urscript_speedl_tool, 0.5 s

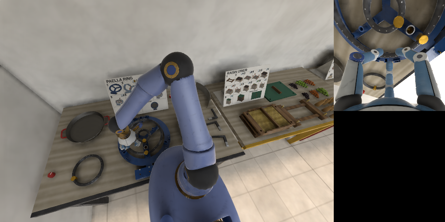R -207 689 268, -2 100 7, 27 7 -96, 33, tips 0 -24 146, 21 12 147, -20 12 146. Base. Camera 808, 0 81 59, 100 0 0

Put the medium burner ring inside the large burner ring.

speedl(in_tool([-0.001, 0.000, -0.001, 0.00, 0.00, 0.00]), a=5)
rq_move(34)
set_thumb([0.000, -0.111, -0.005])
set_index([0.096, 0.056, -0.005])
set_middle([-0.097, 0.056, -0.002])
set_base([0.000, 0.000, 0.000])
